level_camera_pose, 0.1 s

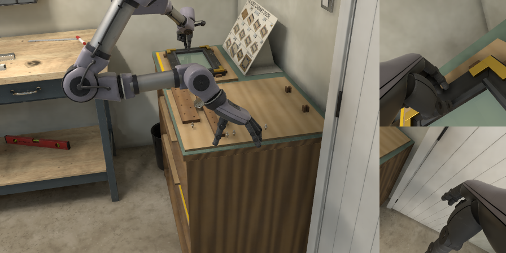R 107 670 1051, -1 100 -10, 100 2 6, 96, tips 15 -12 123, 26 105 124, 5 106 125, -16 106 122, -40 102 103. L -39 790 2184, 0 100 0, 18 0 -98, 21, tips 14 -28 124, 22 -64 126, 5 -64 126, -11 -40 66, -27 -37 59. Base. Camera 843, -2 51 86, 100 4 0
R527668513499600490600502506096t500500500i500500500m500500500r500500500l500500500 L490698796500600500518500402021t500500500i500500500m500500500r500500500l500500500 B500500500

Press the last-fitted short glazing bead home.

R527667513 L490695796500600500518500402022t502500501i500498500m500498500r500500499
